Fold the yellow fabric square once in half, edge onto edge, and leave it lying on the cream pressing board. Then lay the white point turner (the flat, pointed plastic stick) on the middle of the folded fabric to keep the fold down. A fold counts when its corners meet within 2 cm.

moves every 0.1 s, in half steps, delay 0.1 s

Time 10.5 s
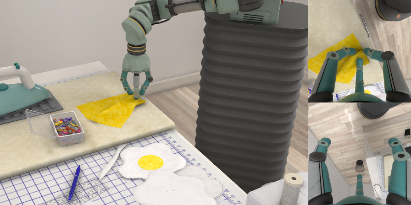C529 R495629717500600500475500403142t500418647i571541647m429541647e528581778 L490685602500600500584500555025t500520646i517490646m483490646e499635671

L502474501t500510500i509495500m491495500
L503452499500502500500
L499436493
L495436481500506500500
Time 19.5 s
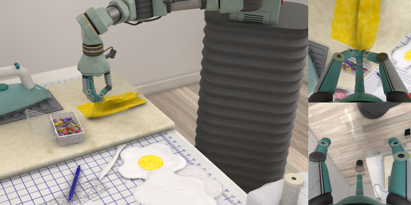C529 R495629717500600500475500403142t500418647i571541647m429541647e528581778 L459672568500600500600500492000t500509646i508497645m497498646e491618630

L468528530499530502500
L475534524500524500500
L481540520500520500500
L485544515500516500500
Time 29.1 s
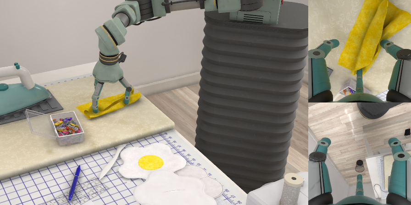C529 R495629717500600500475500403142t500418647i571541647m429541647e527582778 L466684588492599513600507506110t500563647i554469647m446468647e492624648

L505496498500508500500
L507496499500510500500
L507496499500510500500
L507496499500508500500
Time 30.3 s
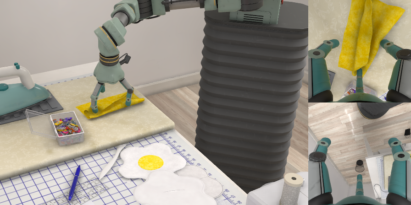C529 R495629717500600500475500403142t500418647i571541647m429541647e527582778 L468684587496599514599506491110t500563647i554469647m446468647e491622646

L504490502502506494500
L502490501502506494500
L503492499502506496500
L503494499502504496500
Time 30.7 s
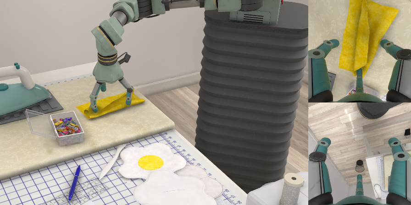C529 R495629717500600500475500403142t500418647i571541647m429541647e527582778 L468683587500599516599503486110t500563647i554469647m446468647e491620644

hold
hold
L503496503
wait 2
L498496506499496502500
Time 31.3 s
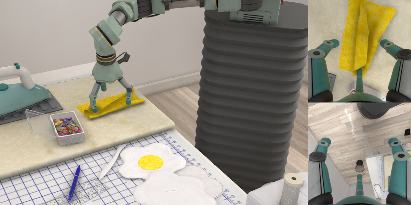C529 R495629717500600500475500403142t500418647i571541647m429541647e527582778 L468683587502599517599501485110t500563647i554469647m446468647e491619643

L494498510499492502500
L490498513499488502500
L489498515499486502500
L489496515499486502500
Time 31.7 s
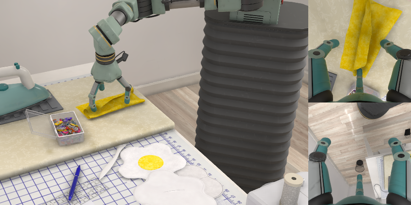C529 R495629717500600500475500403142t500418647i571541647m429541647e527582778 L467683588500599516599502490110t500563647i554469647m446468647e491620644

L489496515499486502500
L484496517499486502500
L480496522498486504500
L476498527499488502500
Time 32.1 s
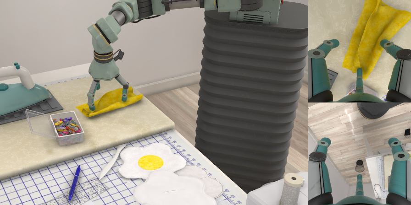C529 R495629717500600500475500403142t500418647i571541647m429541647e527582778 L464683591498599516600503498110t500563647i554469647m446468647e491622647

L475498529499490502500
L475498529499492502500
L476496527499492502500
L484496517499494502500
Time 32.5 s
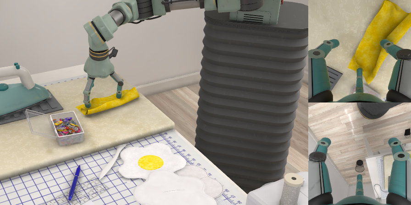C529 R495629717500600500475500403142t500418647i571541647m429541647e527582778 L459683596496599515600504504110t500563647i554469647m446468647e492624650

L494496508
hold
L504496502
hold
hold
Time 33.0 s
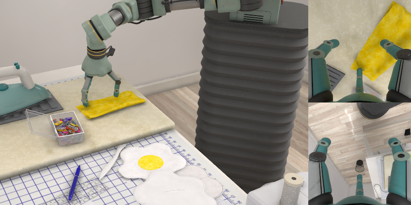C529 R495629717500600500475500403142t500418647i571541647m429541647e527582778 L457683597495599515600504506110t500563647i554469647m446468647e492625651

hold
L495490502
L488482504
L484470506
L486460507
L488444508499500502500
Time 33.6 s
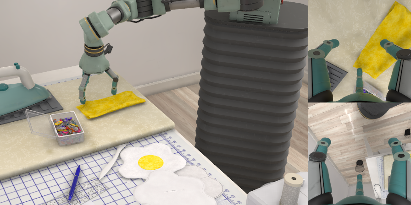C529 R495629717500600500475500403142t500418647i571541647m429541647e527582778 L455680598495599515600504506110t500563647i554469647m446468647e492623651

L490432509
L492430508497500503500
L496440509
L500460506
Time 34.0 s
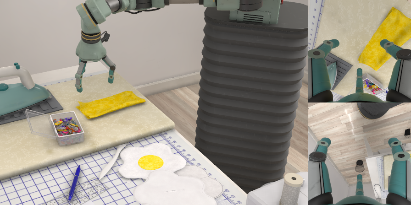C529 R495629717500600500475500403142t500418647i571541647m429541647e527582778 L453670599494599514600505506110t500563647i554469647m446468647e491616652

hold
hold
hold
hold
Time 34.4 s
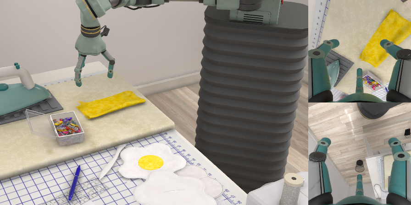C529 R495629717500600500475500403142t500418647i571541647m429541647e527582778 L452667599494599513600505506110t500563647i554469647m446468647e491613652

hold
L506518496503500499500
L509542489504500495500
L511560483505500493500
L509560484506500492500e501540466
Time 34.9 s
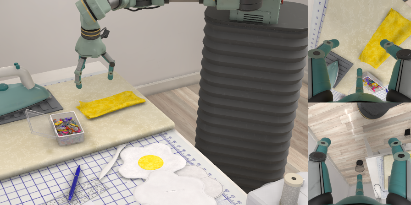C529 R495629717500600500475500403142t500418647i571541647m429541647e527582778 L453670598495599515600504506110t500563647i554469647m446468647e491615651

L504548491e501532472
L496534498504500495500
L494524504
L491518507
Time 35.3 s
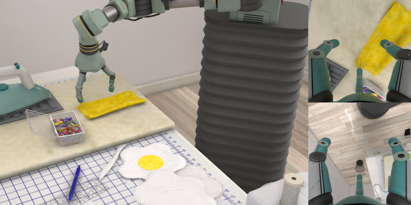C529 R495629717500600500475500403142t500418647i571541647m429541647e527582778 L453679596499598517600500506110t500563647i554469647m446468647e491620646

L493518506
L494514504
L497510503
hold
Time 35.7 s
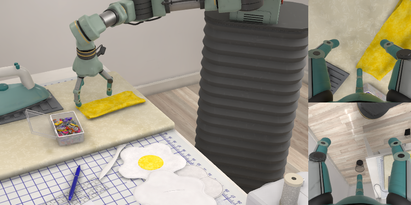C529 R495629717500600500475500403142t500418647i571541647m429541647e527582778 L451683597500598518600499506110t500563647i554469647m446468647e491624645

hold
L504494502
L504486502
L504476502
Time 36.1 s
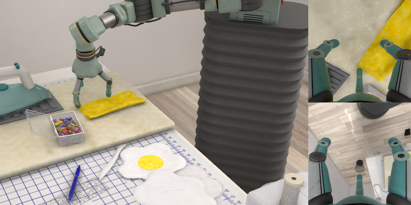C529 R495629717500600500475500403142t500418647i571541647m429541647e527582778 L451684597500598518600499506110t500563647i554469647m446468647e492624644

L507466503
L514456504499498502500
L524444506497498503500
L530434506496500505500
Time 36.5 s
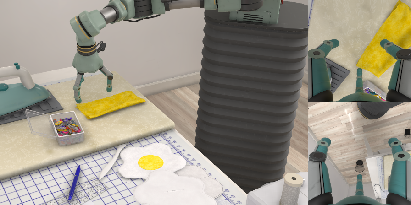C529 R495629717500600500475500403142t500418647i571541647m429541647e527582778 L452679597499598518600500507110t500563647i554469647m446468647e491621645

L532434507496502505500
L528444505498500506500
L518466503
L510482502
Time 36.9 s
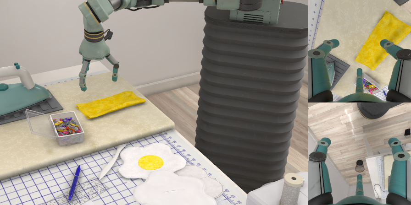C529 R495629717500600500475500403142t500418647i571541647m429541647e527582778 L456668598496599516600503507110t500563647i554469647m446468647e491613651

hold
L502496501
hold
L503496499498502499500t500495500i497501500m503502500
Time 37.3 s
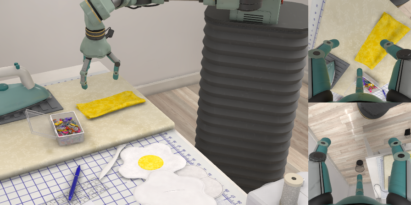C529 R495629717500600500475500403142t500418647i571541647m429541647e527582778 L457668598496599516600503507110t500563647i554469647m446468647e491612652

L507498488496512498500t500488500i490505500m510506500
L510500470494522498500m510506500
L513502453492534499500t500492500i490506500m510506500
L515502443490538498500t500496500i490506500m510506500
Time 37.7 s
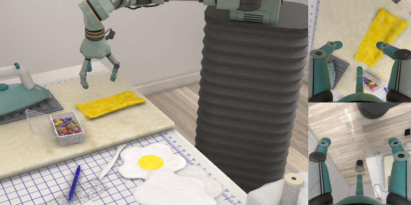C529 R495629717500600500475500403142t500418647i571541647m429541647e527582778 L457668595498599514600502499089t500552647i546473647m455474647e491612650

L516504440488544497500t500497500i490506500m510506500
L517504438487544495500t500495500i490506500m510506500
L517504438487544495500t500489500i489506500m511506500
L517502438486544496500t500488500i489506500m511506500
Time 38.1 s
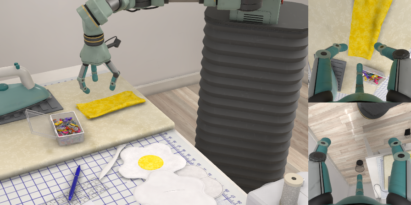C529 R495629717500600500475500403142t500418647i571541647m429541647e527582778 L460669583503600507596499473068t500547647i534480647m466480647e490611643

L519502439488544497500t500488500i489507500m511506500
L516504440488544497500t500488500i493504500m506504500e501504466
L519504439488544497500t500488500i495503500m505503500e501502466
L516504440486544496500t500498500i496502499m504502499e502502470
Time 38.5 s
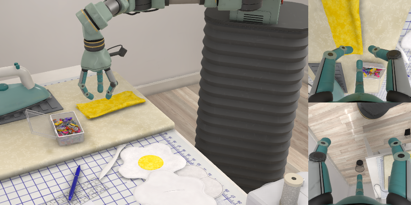C529 R495629717500600500475500403142t500418647i571541647m429541647e527582778 L462671572506600499586494449040t500531647i523487647m477487647e490612637

L519502439486544496500t500496498i490506497m510506497e501508466
L516504440486544496500t500499500i499501500m501501500e502512468
L519504439488544497500t500495499i497502499m503502499
L516506440488544497500t500499501i503498501m497498501
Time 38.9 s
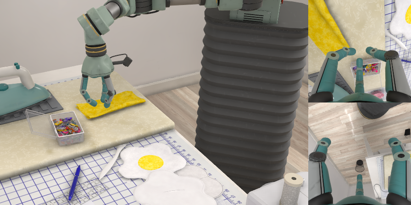C529 R495629717500600500475500403142t500418647i571541647m429541647e527581778 L465672561506599490569488428028t500526646i518490646m483490646e491612632

L519504439487544495500i499500500m501500500
L517502438486544496500t500497499i495503498m504502498
L519504439486544496500t500498500i502499500m498499500
L519504439488544497500m497498501
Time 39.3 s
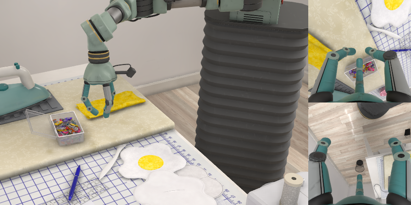C529 R495629717500600500475500403142t500418647i571541647m429541647e527582778 L467673549505598481547481414024t500523646i516491645m484491645e491614627

L519504439488544497500m496498502
L520504437488544497500i502499501
L519504439486544496500
L519504439486544496500
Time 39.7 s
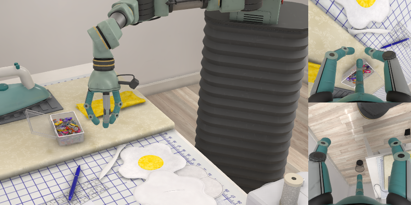C529 R495629717500600500475500403142t500418647i571541647m429541647e527582778 L470675538501596473522474406030t500523646i520488646m480488647e492615621

L518504440486544496500
L519504439489544495500
L519504439489544495500
L519502439488542497500
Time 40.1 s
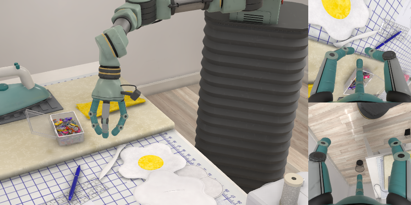C529 R495629717500600500475500403142t500418647i571541647m429541647e527582778 L473676527495594467495467406030t500523646i520488647m480488647e494616615

L518502447488538497500
L515502459490530498500
L510500476494518498500
L506496492497508501500
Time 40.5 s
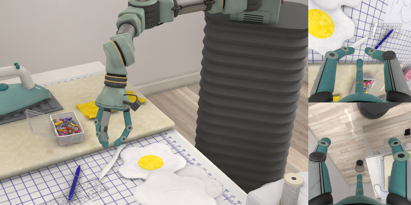C529 R495629717500600500475500403142t500418647i571541647m429541647e527582779 L475677517489592463474461412030t500523646i520488647m480488647e496616608

L502496501
hold
L501496503500500500500
L504496502
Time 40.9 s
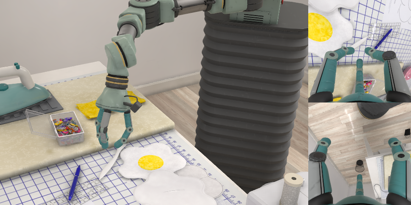C529 R495629717500600500475500403142t500418647i571541647m429541647e528582779 L475677516488592462472461412030t500523646i520488647m480488647e496616607

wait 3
L503496503
hold
hold
L507514505e500508500
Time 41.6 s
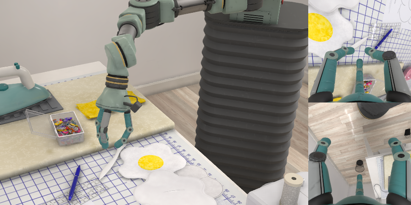C529 R495629717500600500475500403142t500418647i571541647m429541647e527582779 L475677516489592463472461412030t500523646i520488647m480488647e497616607

L508534508
L509552510
L507554509
L508546508
